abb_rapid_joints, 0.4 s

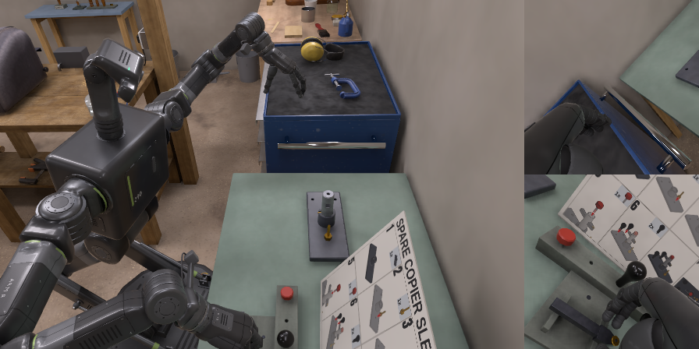R joints 89 77 -73 120 -109 65 -147, 486 -311 871, 0 -1 -100, 97 23 0, 25, tips 16 27 123, 23 68 125, 6 67 124, -10 41 65, -21 39 59. L joints 27 92 25 113 94 -93 24, 393 429 1059, 0 0 -100, -100 0 0, 96, tips 15 12 123, 21 -106 124, 4 -106 125, -13 -107 122, -28 -104 102. Torso joints 174. Base. Camera 681 -625 1617, -26 72 -64, 95 30 -6
T_ROB_R: MoveAbsJ [89.0,76.9,-73.1,119.9,-108.6,64.7,-147.3], vmax, fine, tool0;
T_ROB_R: g_MoveTo 25.4;
T_ROB_R: Set_thumb [15.6,27.1,123.5];
T_ROB_R: Set_index [23.4,67.8,125.1];
T_ROB_R: Set_middle [6.2,67.2,124.5];
T_ROB_R: Set_ring [-10.0,40.7,65.0];
T_ROB_R: Set_little [-21.2,39.4,58.8];
T_ROB_L: MoveAbsJ [26.7,92.4,24.7,113.2,93.8,-93.0,24.3], vmax, fine, tool0;
T_ROB_L: g_MoveTo 96.0;
T_ROB_L: Set_thumb [15.1,12.0,123.1];
T_ROB_L: Set_index [21.1,-105.7,124.2];
T_ROB_L: Set_middle [4.0,-106.2,125.3];
T_ROB_L: Set_ring [-12.6,-106.9,121.5];
T_ROB_L: Set_little [-28.1,-104.4,102.2];
Set_torso [173.8];
Set_base [0.0,0.0,0.0];

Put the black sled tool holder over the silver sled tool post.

T_ROB_R: MoveAbsJ [88.4,77.1,-73.3,120.0,-109.2,64.0,-147.1], vmax, fine, tool0;
T_ROB_R: g_MoveTo 30.3;
T_ROB_R: Set_thumb [14.7,23.9,124.3];
T_ROB_R: Set_index [23.4,69.5,125.0];
T_ROB_R: Set_middle [6.2,68.9,125.4];
T_ROB_R: Set_ring [-10.0,40.7,65.5];
T_ROB_R: Set_little [-21.2,38.5,59.7];
Set_base [-0.1,-0.1,0.0];
